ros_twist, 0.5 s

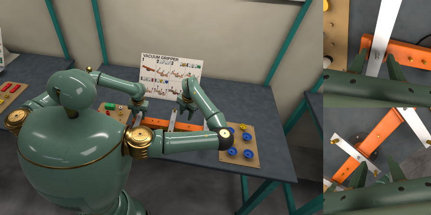R 387 -402 198, 0 0 -100, -56 -83 0, 45. L 414 -134 100, 0 0 -100, -1 -100 0, 45. Base. Camera -360 -377 1019, 69 10 -72, 17 -99 3

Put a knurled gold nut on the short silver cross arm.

right_twist: {linear: {x: 0.043, y: 0.192, z: -0.037}, angular: {x: 0.00, y: 0.00, z: 0.02}}
right_gripper: {position: 0.045}
left_twist: {linear: {x: -0.006, y: 0.147, z: 0.113}, angular: {x: 0.00, y: 0.00, z: 0.00}}
left_gripper: {position: 0.045}
cmd_vel: {linear: {x: 0.000, y: 0.000}, angular: {z: 0.000}}
